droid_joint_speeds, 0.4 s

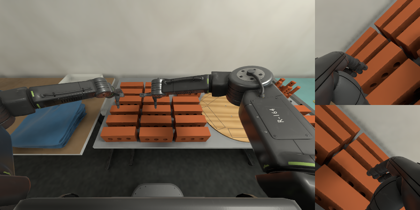R joints 94 15 -110 90 55 -63 88, 577 12 189, -1 1 -100, 100 2 -1, 81, tips 13 -11 103, 18 86 105, 3 90 105, -10 90 102, -23 88 86. L joints 94 53 -110 103 55 -52 63, 576 227 189, -2 0 -100, -100 4 2, 81, tips 13 11 103, 17 -88 105, 3 -90 105, -11 -90 102, -23 -87 86. Torso joints 731. Base. Head 0 49. Camera 133 1 660, 66 0 -75, 0 -100 0

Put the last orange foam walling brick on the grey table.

[0.09, 0.06, 0.03, 0.21, 0.04, -0.11, 0.08, 0.00, 0.000, 0.000, 0.000, 0.000, 0.000, 0.000, 0.000, 0.000, 0.000, 0.000, 0.000, 0.000, 0.000, 0.000, 0.000, 0.13, 0.10, -0.03, 0.21, 0.03, -0.10, 0.05, 0.00, 0.000, 0.000, 0.000, 0.000, 0.000, 0.000, 0.000, 0.000, 0.000, 0.000, 0.000, 0.000, 0.000, 0.000, 0.000, -0.002, 0.000, 0.000, 0.000, 0.00, 0.00]
